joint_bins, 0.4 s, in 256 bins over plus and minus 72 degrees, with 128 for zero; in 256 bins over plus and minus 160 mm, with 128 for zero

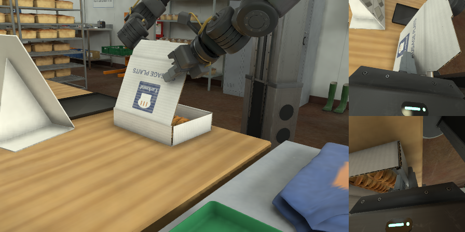R joints 46 6 -86 83 -61 -19 30, 325 80 28, -25 43 -87, -86 -50 0, 9. L joints 62 72 -119 122 6 -3 -131, 382 253 170, 39 -72 -57, -88 -48 0, 0. Torso joints 887. Base. Camera 611 986 305, -31 -90 -30, -95 31 3

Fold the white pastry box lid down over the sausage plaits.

128 128 128 128 128 128 128 59 128 128 128 128 128 127 128 0 128 128 128 128
